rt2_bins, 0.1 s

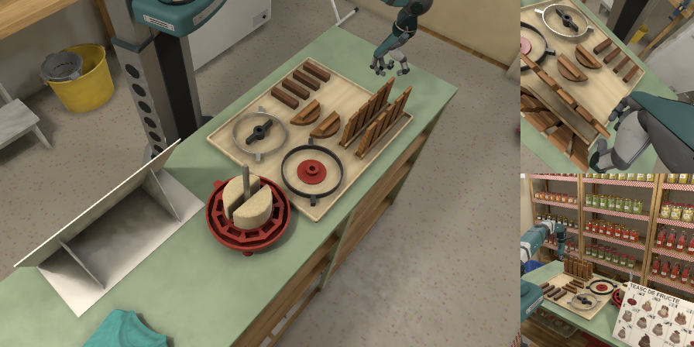R 733 121 151, 50 -15 -85, -84 16 -52, 24, tips 17 19 106, 17 74 107, 7 44 74. Base. Camera 825 -882 992, -27 49 -83, 88 48 0

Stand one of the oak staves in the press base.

0 127 128 118 128 128 128 191 128 128 128 128 128 128 128 128 128 128 128 128
